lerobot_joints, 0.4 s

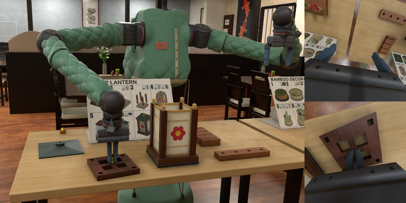R joints 84 54 -107 83 -91 68 -150, 845 -455 37, 0 0 -100, 1 -100 0, 7. L joints 64 56 -46 115 86 -116 52, 687 344 367, 0 0 -100, 0 -100 0, 110. Torso joints 694. Base. Camera 1858 -632 473, -93 30 -21, 30 95 3
{"right_j1.pos": 84.2, "right_j2.pos": 53.7, "right_j3.pos": -106.5, "right_j4.pos": 83.3, "right_j5.pos": -91.3, "right_j6.pos": 68.1, "right_j7.pos": -150.0, "right_grip.pos": 6, "left_j1.pos": 64.0, "left_j2.pos": 56.4, "left_j3.pos": -45.7, "left_j4.pos": 115.1, "left_j5.pos": 85.6, "left_j6.pos": -115.6, "left_j7.pos": 52.1, "left_grip.pos": 100, "t1.pos": 693.8, "forward.pos": 0.0, "left.pos": 0.0, "turn_left.pos": 0.0}

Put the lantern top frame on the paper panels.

{"right_j1.pos": 86.5, "right_j2.pos": 54.8, "right_j3.pos": -105.5, "right_j4.pos": 85.7, "right_j5.pos": -90.9, "right_j6.pos": 71.2, "right_j7.pos": -149.1, "right_grip.pos": 0, "left_j1.pos": 64.0, "left_j2.pos": 56.5, "left_j3.pos": -45.6, "left_j4.pos": 115.2, "left_j5.pos": 85.7, "left_j6.pos": -115.5, "left_j7.pos": 52.1, "left_grip.pos": 100, "t1.pos": 693.9, "forward.pos": 0.0, "left.pos": 0.0, "turn_left.pos": 0.0}
